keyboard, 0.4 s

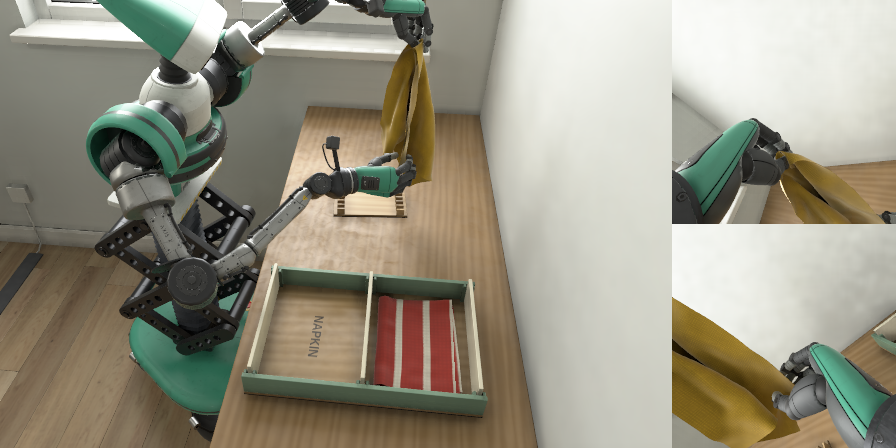R 152 731 1068, 52 10 85, 85 0 -53, 19, tips 15 31 124, 21 64 125, 4 67 125, -13 66 122, -28 68 109. L 175 488 1125, 33 94 11, -89 35 -31, 0, tips 15 -50 120, 23 -57 126, 4 -54 125, -13 -50 122, -28 -52 110. Base. Camera 975, 0 66 75, 100 0 0

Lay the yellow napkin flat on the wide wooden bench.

R> x5 thumb 0 2 -1 index 0 -3 0 middle 0 -4 -1 ring 0 -3 0 little 0 -4 0
